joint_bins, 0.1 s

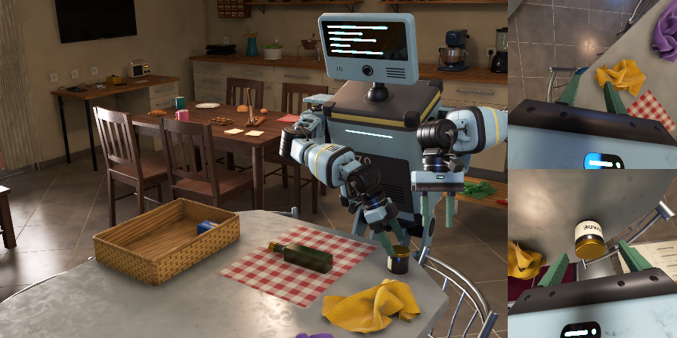R joints 112 -13 -98 65 106 -57 155, 445 240 979, -7 47 -88, -99 -15 0, 92. L joints 146 49 -120 84 95 -82 65, 591 401 1141, 28 18 -94, 57 -82 2, 44. Torso joints 456. Base. Camera 1782 793 1685, -74 -59 -32, -61 79 -3

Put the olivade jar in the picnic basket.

125 125 126 123 127 130 126 214 129 128 128 128 128 128 128 102 127 128 128 128
